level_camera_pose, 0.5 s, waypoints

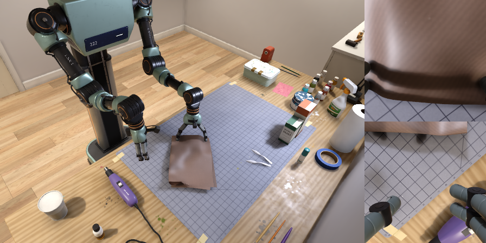R -125 767 616, 13 99 0, 8 -1 -100, 56, tips 0 -37 146, 12 35 147, -12 36 146. L 83 898 809, 3 97 -24, -100 1 -6, 126, tips 0 72 146, 12 -70 147, -12 -73 146. Camera 916, 3 70 72, 100 -4 0
R469692404513599500508499400056t500500500i500500500m500500500 L521724452503597476400501494126t500500500i500500500m500500500

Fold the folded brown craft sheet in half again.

R469692404513599500507499400056i500501500 L521725436506589454400503493124t500499501i500499500m500501501
